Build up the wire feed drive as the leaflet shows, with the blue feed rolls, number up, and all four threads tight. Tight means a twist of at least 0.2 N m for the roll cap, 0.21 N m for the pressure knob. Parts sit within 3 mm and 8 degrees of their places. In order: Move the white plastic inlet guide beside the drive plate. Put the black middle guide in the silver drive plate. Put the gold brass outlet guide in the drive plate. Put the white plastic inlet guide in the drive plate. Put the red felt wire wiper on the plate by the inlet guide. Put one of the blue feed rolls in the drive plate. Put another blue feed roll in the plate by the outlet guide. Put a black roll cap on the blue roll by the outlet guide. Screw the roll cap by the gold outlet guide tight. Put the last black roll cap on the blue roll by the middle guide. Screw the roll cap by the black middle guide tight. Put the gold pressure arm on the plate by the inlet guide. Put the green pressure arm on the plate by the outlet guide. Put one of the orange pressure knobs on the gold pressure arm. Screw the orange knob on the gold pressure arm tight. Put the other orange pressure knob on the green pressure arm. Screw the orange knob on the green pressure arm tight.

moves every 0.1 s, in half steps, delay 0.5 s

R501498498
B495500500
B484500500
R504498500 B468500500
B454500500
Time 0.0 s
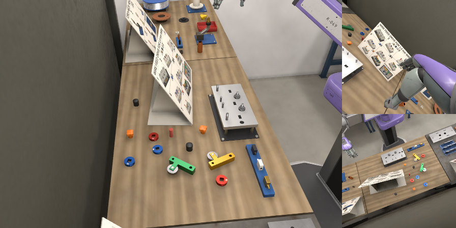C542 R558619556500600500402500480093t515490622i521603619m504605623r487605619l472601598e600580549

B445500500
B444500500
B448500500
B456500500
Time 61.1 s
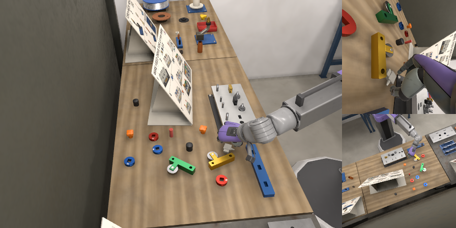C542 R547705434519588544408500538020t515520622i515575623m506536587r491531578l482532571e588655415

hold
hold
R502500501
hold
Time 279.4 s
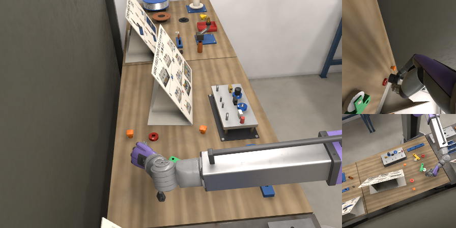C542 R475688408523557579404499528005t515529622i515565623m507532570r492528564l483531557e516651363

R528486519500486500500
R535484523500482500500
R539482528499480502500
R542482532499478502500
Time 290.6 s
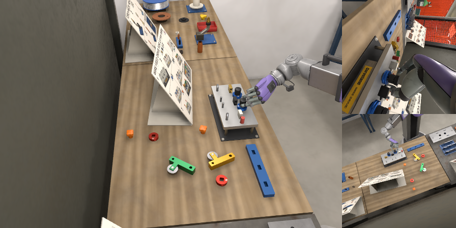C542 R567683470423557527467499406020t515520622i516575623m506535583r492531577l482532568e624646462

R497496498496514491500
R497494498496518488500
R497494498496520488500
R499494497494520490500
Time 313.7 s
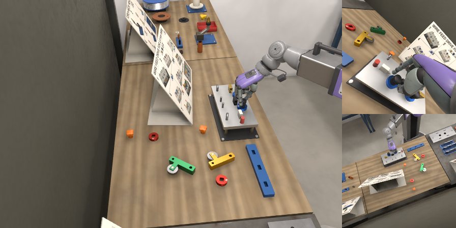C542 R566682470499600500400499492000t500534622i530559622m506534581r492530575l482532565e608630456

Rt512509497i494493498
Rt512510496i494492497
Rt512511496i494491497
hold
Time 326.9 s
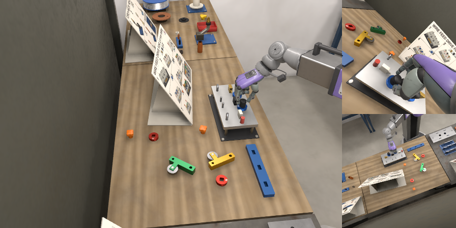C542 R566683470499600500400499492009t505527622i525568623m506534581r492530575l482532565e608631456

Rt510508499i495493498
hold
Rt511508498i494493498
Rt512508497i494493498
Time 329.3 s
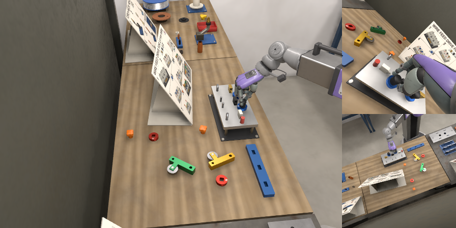C542 R566683470499600500400499492000t500535622i528558622m506534581r492530575l482532565e608631456

Rt513509496i494492497
Rt512510496i494490497
Rt510511496i495489497
Rt508512496
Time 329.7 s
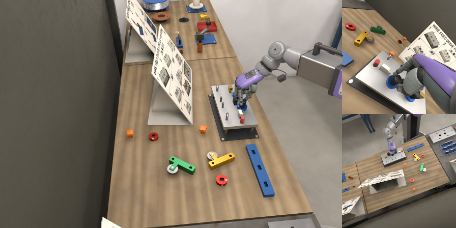C542 R566683470499600500400499492000t503533622i526561623m506534581r492530575l482532565e608631456

Rt503499500i498501500
Rt501496500i499504500
Rt500495500i500504500
Rt496497500i504502500
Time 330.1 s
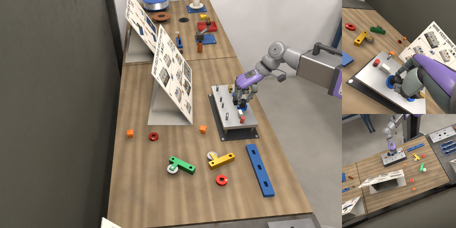C542 R566683471499600500400499492005t512530622i517565623m506534581r492530575l482532565e608631456

Rt489501500i510499500
Rt486506500i514495500
Rt487508499i512493499
Rt496508499i505492499
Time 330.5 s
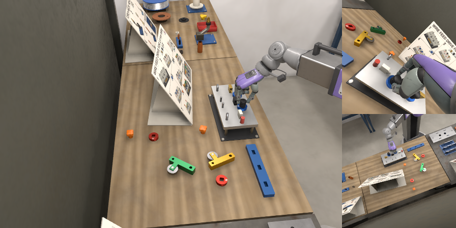C542 R566683470499600500400499492010t515526622i515568623m506534581r492530575l482532565e608631456

Rt504510499i498490499
Rt509512499i493488498
Rt510508499
Rt510508499i495493498
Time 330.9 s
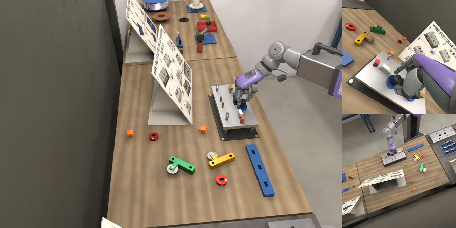C542 R566683470499600500400499492004t500530622i530565623m506534581r492530575l482532565e608631456

Ri495494498
R500500500t511508498
Rt512508497i494494498
Rt513509496i494493497
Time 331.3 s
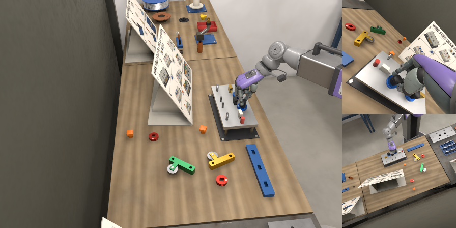C542 R566683470499600500400499492000t501534622i528558622m506534581r492530575l482532565e608631456

Rt513510496i494492497
Rt512511496i495490497
Ri496489497
Rt503500500i496501500
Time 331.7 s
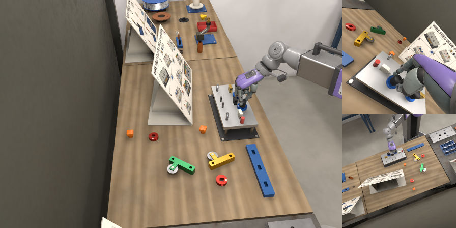C542 R566683470499600500400499492000t504532622i525560622m506534581r492530575l482532565e608631456

Rt501497500i498503500
Rt501495499i500504500
Rt498496499i502503500
Rt492499500i508501500
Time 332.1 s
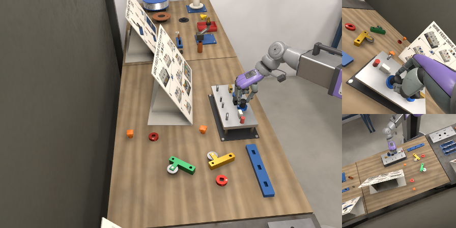C542 R566683471499600500400499492005t514530622i517565623m506534581r492530575l482532565e608631456

Rt487504500i513497500
Rt486508500i513493500
Rt492508500i508492500
Rt500509500i500491499
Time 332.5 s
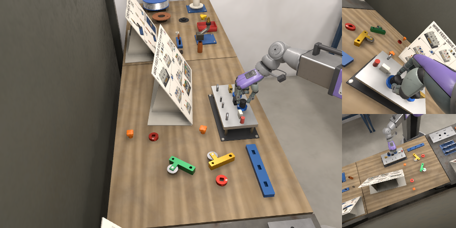C542 R566683471499600500400499492011t514525621i516569623m506534581r492530575l482532565e608631456

Rt507511499i494489498
Rt509512498i493488497
Rt510508499i495493498
hold
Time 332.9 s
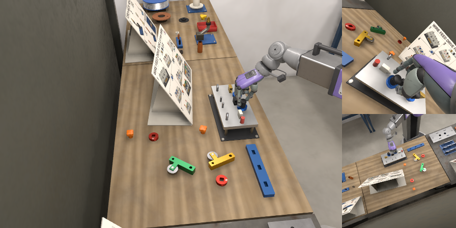C542 R566683471499600500400499492002t499531622i531563623m506534581r492530575l482532565e608631456

Rt511508498i495494498
Rt512508497i495493498
Rt512509496i494492497
Rt512510496i494491497
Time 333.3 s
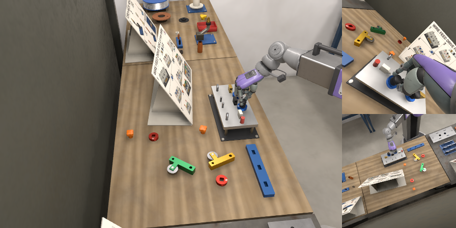C542 R566683470499600500400499492000t501534622i528558622m506534581r492530575l482532565e608631456

Rt511511496i494490497
Rt510512496i495489497
Rt508512496
Rt503498499i498502500
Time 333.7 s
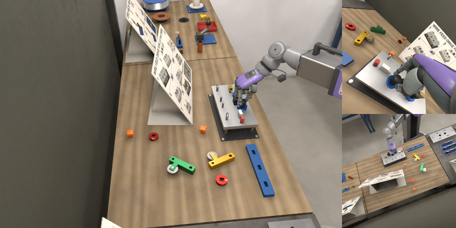C542 R566683471499600500400499492002t506531622i524562623m506534581r492530575l482532565e608631456

Rt501495499i500504500
Rt500496499i501504500
Rt494498500i505502500
Rt488502500i511499500
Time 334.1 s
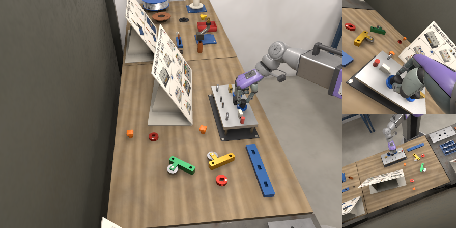C542 R566683471499600500400499492005t514530622i516565623m506534581r492530575l482532565e608631456

Rt485506500i514494500
Rt489508500i510492500
Rt497509500i503492499
Rt505511499i496490498
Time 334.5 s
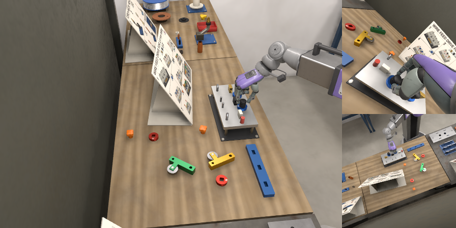C542 R566683471499600500400499492011t513525621i517569623m506534581r492530575l482532565e608631456

Rt509512498i493488497
Rt510508499i495492498
Rt510508499
Rt511507498i496493498
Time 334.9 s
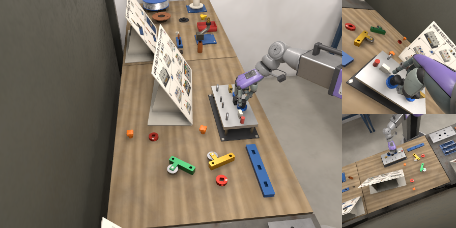C542 R566683471499600500400499492000t499533621i531561622m506534581r492530575l482532565e608631456

Rt511508498i494493498
Rt512508497i493493497
Rt512509496i493492497
Rt512510496i494490497
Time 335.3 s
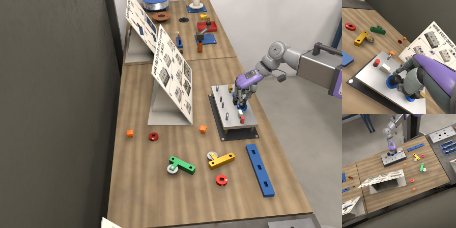C542 R566683471499600500400499492000t502534622i528559622m506534581r492530575l482532565e608631456

Rt511511496i496489497
Ri497489498
Rt504499500i497501500
Rt503496500i498504500
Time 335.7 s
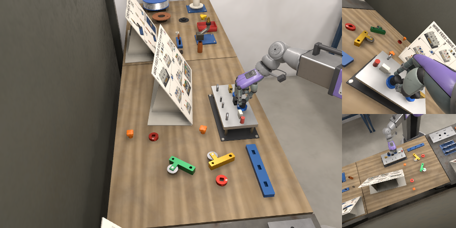C542 R566683471499600500400499492003t507531622i522564623m506534581r492530575l482532565e608631456

Rt503495500i500505500
Rt498497500i503503500
Rt491501500i509500500
Rt486505499i514495499
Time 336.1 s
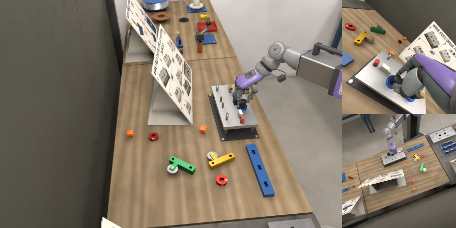C542 R566683471499600500400499491006t512529622i516566623m506534581r492530575l482532565e608631456

Rt487508499i513493499
Rt493508499i506492499
Rt502510500i499491499
Rt508511499i494489498
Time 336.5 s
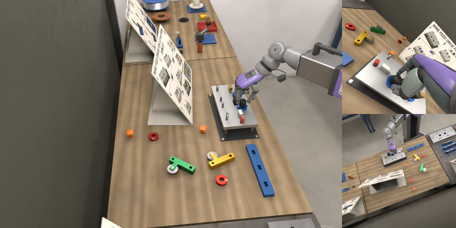C542 R566683471499600500400499492011t511525622i519569623m506534581r492530575l482532565e608631456

Rt509511498i493489497
Rt510508499i495492498
Rt510507499i495493498
Rt512507498i495493498
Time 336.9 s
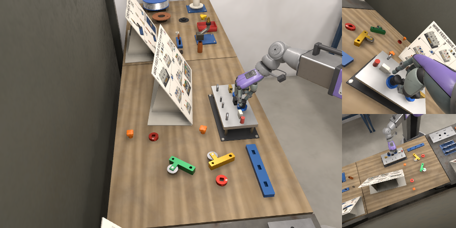C542 R566683471499600500400499492000t499534621i531560622m506534581r492530575l482532565e608631456

Ri494493498
Rt514508497i494493497
R500500500t514508497i493492497
R500500500t515509496i494491497
Ri495490498
